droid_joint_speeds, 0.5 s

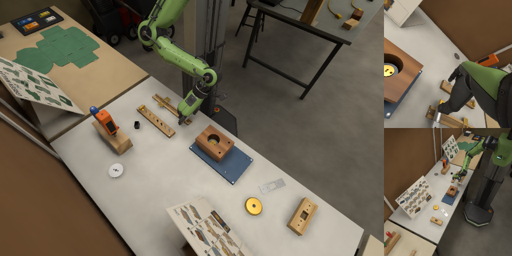R joints -28 35 115 -102 99, 209 -406 112, -21 5 -98, -1 -100 -5, 44, tips 15 7 125, 15 89 126, 6 43 74, -10 40 66. Torso joints 937. Base. Camera 594 -730 806, -40 37 -84, 67 75 1

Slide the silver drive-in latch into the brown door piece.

[-0.27, 0.14, 0.08, 0.48, -0.27, 0.70, 0.000, 0.008, 0.000, 0.000, -0.026, 0.000, 0.000, 0.000, 0.000, 0.000, 0.000, 0.000, 0.000, 0.000, 0.000, 0.000]
